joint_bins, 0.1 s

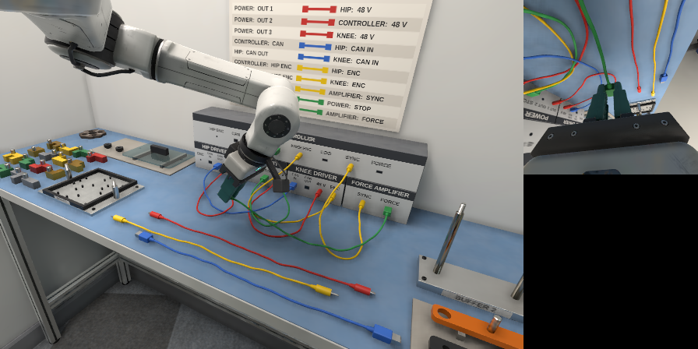R joints -58 79 112 114 -53 -100 -145, 694 113 85, 7 50 -87, -99 13 0, 16. Torso joints 529. Base. Camera 218 -197 407, 81 39 -44, 46 -89 4

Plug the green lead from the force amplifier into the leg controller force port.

133 135 124 133 124 129 134 0 127 128 128 128
